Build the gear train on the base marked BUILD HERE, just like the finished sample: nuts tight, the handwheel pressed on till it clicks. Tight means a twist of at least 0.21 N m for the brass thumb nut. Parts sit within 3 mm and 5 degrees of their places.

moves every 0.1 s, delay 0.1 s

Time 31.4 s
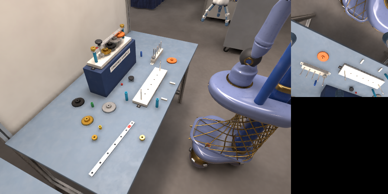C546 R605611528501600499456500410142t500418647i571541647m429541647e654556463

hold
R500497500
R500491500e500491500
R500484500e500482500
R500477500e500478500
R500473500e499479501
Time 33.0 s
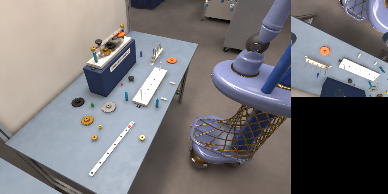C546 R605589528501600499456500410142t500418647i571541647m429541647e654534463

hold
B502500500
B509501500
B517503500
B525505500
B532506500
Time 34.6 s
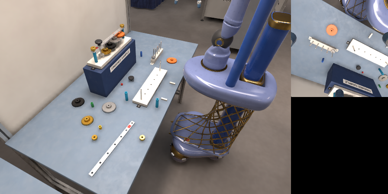C546 R560589542501600499456500410142t500418647i571541647m429541647e609534477

hold
hold
hold
hold
hold
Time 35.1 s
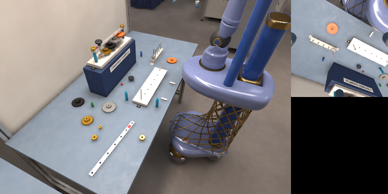C546 R560589542501600500456500410142t500418647i571541647m429541647e609534477

hold
hold
hold
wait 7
R497505501500501500500t500505500i496498500m504498500
R494510502500502500500t500510500i491495500m509495500
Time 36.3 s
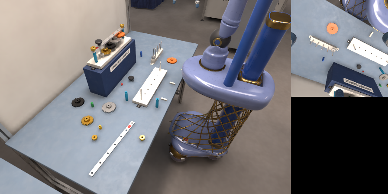C546 R560589542500600500455500410142t500418647i571541647m429541647e609534477

R491517504500503500500t500511500i490494500m510494500
R488523505500503500500t500510500i491495500m509495500
R485529506500504500500t500507500i491495500m509495500
R482533507500506500500t500506500i491495500m509495500
R481534508500506500500t500505500i491495500m509495500
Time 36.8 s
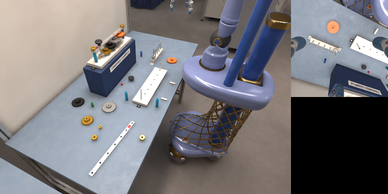C546 R553602545501600499450500414114t500434647i556532647m444532647e604534480

R481534508501506501500t500506500i491495500m509495500
R482535507501506501500t500507500i491495500m509495500
R482534507501505501500t500508500i491494500m509494500
R482534508501505501500t500508500i490494500m510494500
R482534508500506500500t500508500i490494500m510494500
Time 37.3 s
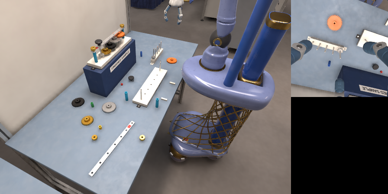C546 R543621549501600499441500420087t500444647i543524647m457524647e593534487

R482534508500506500500t500508500i489494500m511494500
R481534508501506501500t500508500i489494500m511494500
R481534507501506501500t500511500i489494500m511494500
R482534507500505501500t500512499i489493499m511493499
R482535508500505501500t500513499i489494499m511494499
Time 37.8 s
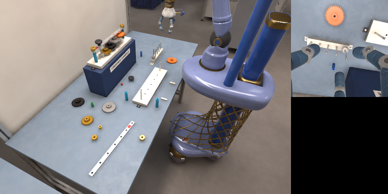C546 R533640553501600499432500427053t500458647i527516647m473516647e579538495

R482535508501506501500t500513500i495497500m505497500
R482534508501506500500t500512500i496498500m504498500
R481533507501506501500t500511500i497499500m503499500
R481534507501506501500t500504498i491495497m509495497
R482533507501505501500t500501500i499499500m501499500
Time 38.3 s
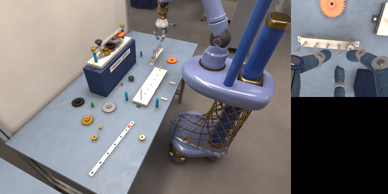C546 R523659557501600499424500435027t500477646i518511647m482511647e564546504

R484529507500504501500t500502500i498498499m503498499
R487525506500504501500t500510497i491495495m509495495
R491518504501503500500t500502501i502501501m498501501
R494511502501502500500
R497505501t500497502
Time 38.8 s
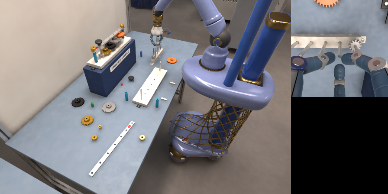C546 R516673559501600499420500440019t500481646i514508645m486508645e553556511

hold
hold
hold
R499507500
R499515500
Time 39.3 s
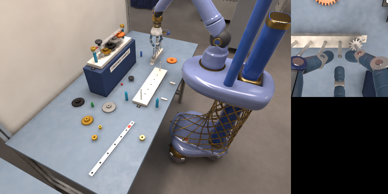C546 R516673560500600500420500441023t500480647i517510647m483510647e552556512

R499522500
R500524500
R500520500e492511506
R501513500e494507503
R500506500500500501500e497503501
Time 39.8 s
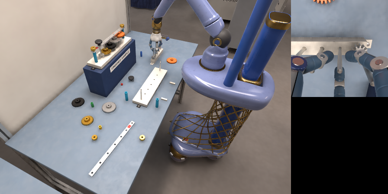C546 R515684560501600499420500441023t500480647i517510647m483510647e548561515

hold
hold
hold
Rt500505500i496498500m504497500
hold
Rt500505500i495497500m505497500
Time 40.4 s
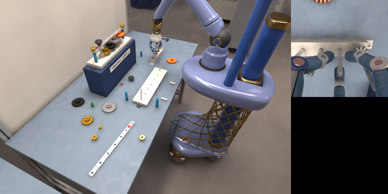C546 R516685560500600499420499441019t500483647i516509647m485509647e548562515

Rt500505500i495497500m505498500
Rt500505500i495497500m505498500
Rt500505500i495497500m505497500
Rt500505500i495497500m505497500
Rt500501499i498499499m502499499
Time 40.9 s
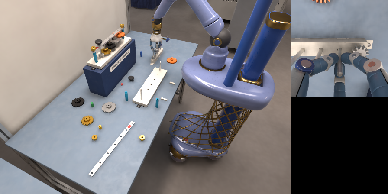C546 R516685560500600499420499441006t500490647i510505647m491506648e548562515

Rt500506496i491495494m509495494
Rt500512493i484491489m516491489
Rt500515491i481489486m519489486
Ri482490487
Rt500514492
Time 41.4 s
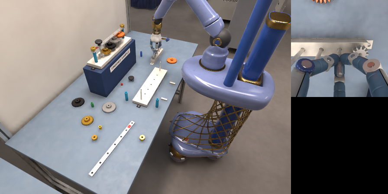C546 R516685560500600499420499441002t500491646i508504646m492505646e548562515

hold
hold
R500491500
R500482499
R500475499
R500469500
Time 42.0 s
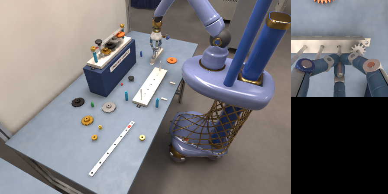C546 R515680559500600499420499440002t500491646i508504646m492505646e549560514

R500459500
R500451498
R498450490
R496454481
R493467468
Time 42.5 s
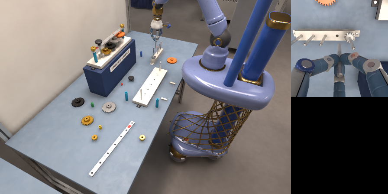C546 R515657557499600500420499441002t500491646i508504646m492504646e558550506

R492482456
R491497449
R492507447
R492511447
R491512446
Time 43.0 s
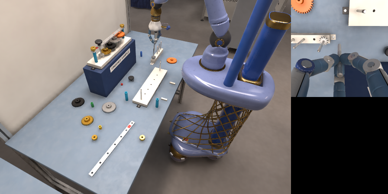C546 R511652532500600500420500441002t500491646i508504646m492504646e565542493

R491513446
R491513446
R491513447e493501481
R491512447e492503480
R490512446
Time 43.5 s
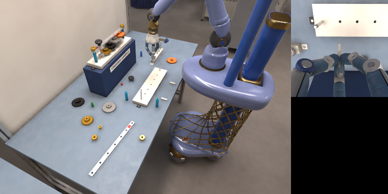C546 R507659502500600500420500441002t500491646i508504646m492504646e563542484

R491512447
R492514448
R492516449
R492518451
R492519456
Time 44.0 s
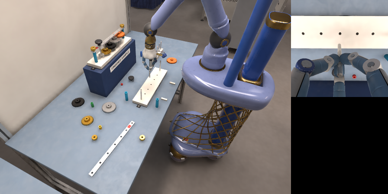C546 R502667474500600500420500441002t500491646i508504646m492504646e558545473

R495519471
R497517486
R499510496i481492488m519491488
hold
hold
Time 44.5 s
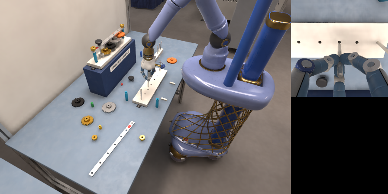C546 R500676463500600499420500440002t500491646i508504646m492504646e551550466

hold
hold
R500508501
R500515501499500501500
R499515501
R500511501500500501500
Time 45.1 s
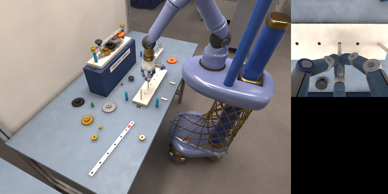C546 R500679463499600499420499441002t500492646i508504646m492505646e549551467

R500506500
hold
hold
hold
R500504500
